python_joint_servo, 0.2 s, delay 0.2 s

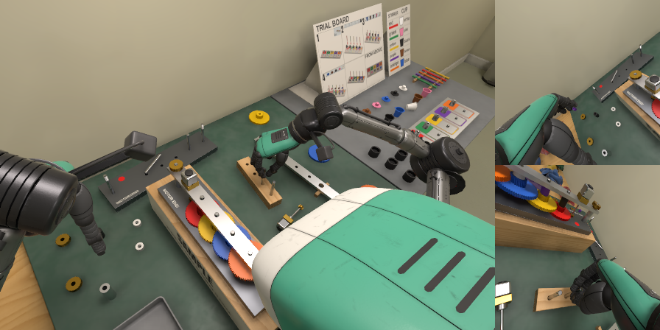R joints 112 71 -67 122 102 -72 1, 497 -168 78, 0 0 -100, 62 79 0, 0, tips 15 42 123, 21 55 125, 3 55 125, -10 40 66, -22 40 59. L joints 122 53 -46 110 82 -116 49, 497 222 248, 0 0 -100, -100 0 0, 96, tips 15 12 123, 21 -106 124, 4 -106 125, -13 -107 122, -28 -104 102. Torso joints 78. Base. Camera 201 189 621, 48 -46 -75, -62 -78 8
right.servo_j([1.959, 1.236, -1.173, 2.130, 1.775, -1.265, 0.024])
right.gripper.move(0.000)
right.move_thumb(0.015, 0.042, 0.123)
right.move_index(0.021, 0.055, 0.125)
right.move_middle(0.003, 0.055, 0.125)
right.move_ring(-0.010, 0.040, 0.066)
right.move_little(-0.022, 0.040, 0.059)
left.servo_j([2.132, 0.925, -0.803, 1.915, 1.423, -2.018, 0.849])
left.gripper.move(0.096)
left.move_thumb(0.015, 0.012, 0.123)
left.move_index(0.021, -0.106, 0.124)
left.move_middle(0.004, -0.106, 0.125)
left.move_ring(-0.013, -0.107, 0.122)
left.move_little(-0.028, -0.104, 0.102)
torso.move(0.078)
base.move(0.000, 0.000, 0.000)

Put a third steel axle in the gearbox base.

right.servo_j([1.966, 1.230, -1.167, 2.123, 1.780, -1.275, 0.026])
right.move_thumb(0.015, 0.041, 0.124)
right.move_index(0.021, 0.057, 0.126)
right.move_middle(0.003, 0.054, 0.125)
right.move_little(-0.021, 0.040, 0.059)
